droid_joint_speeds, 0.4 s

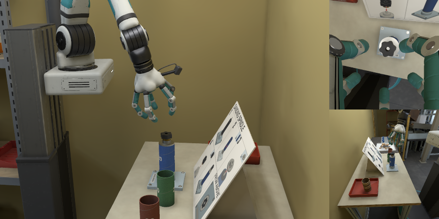R joints 47 9 138 34 33 69, 365 -211 263, 27 16 -95, -77 -56 -31, 79, tips 0 -48 146, 45 -15 146, 28 39 146, -28 39 146, -45 -15 146. Torso joints 861. Camera 393 -1379 619, -1 96 -29, 100 0 -2

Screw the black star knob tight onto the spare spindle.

[0.68, -0.18, 0.14, 0.61, 0.50, -1.05, 0.49, 0.000, 0.000, 0.000, 0.000, 0.000, 0.000, 0.000, 0.000, 0.000, 0.000, 0.000, 0.000, 0.000, 0.000, 0.000, 0.000]
